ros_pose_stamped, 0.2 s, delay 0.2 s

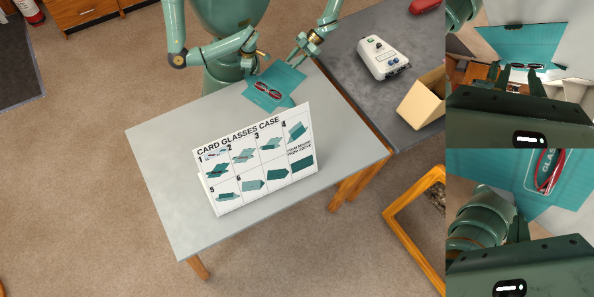R 285 -53 16, 0 0 -100, 77 -63 0, 0. L 373 112 74, 0 -71 -71, 100 0 0, 36. Base. Camera 1178 -553 1201, -45 17 -88, 45 89 -6
right_pose: {position: {x: 0.2850, y: -0.0533, z: 0.0162}, orientation: {x: 0.904, y: 0.428, z: -0.002, w: 0.001}}
right_gripper: {position: 0.0003}
left_pose: {position: {x: 0.3726, y: 0.1123, z: 0.0737}, orientation: {x: 0.654, y: 0.652, z: -0.271, w: 0.271}}
left_gripper: {position: 0.0360}
base: {forward: 0.0000, left: 0.0000, turn_left: 0.000}

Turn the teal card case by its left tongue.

right_pose: {position: {x: 0.2887, y: -0.0383, z: 0.0164}, orientation: {x: 0.939, y: 0.345, z: 0.001, w: 0.001}}
right_gripper: {position: 0.0014}
left_pose: {position: {x: 0.3726, y: 0.1122, z: 0.0738}, orientation: {x: 0.654, y: 0.652, z: -0.271, w: 0.271}}
